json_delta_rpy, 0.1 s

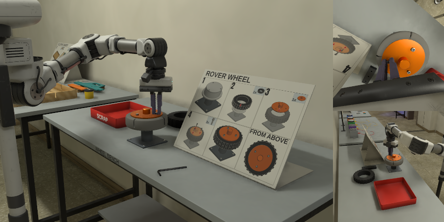R 598 -265 122, 0 0 -100, -63 78 0, 8. Base. Camera -200 -1178 438, 66 71 -25, 73 -68 0

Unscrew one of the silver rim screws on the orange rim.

{"arm": {"rotation": {"roll": 0.0, "pitch": 0.2, "yaw": 12.8}, "grip": 0.00}}
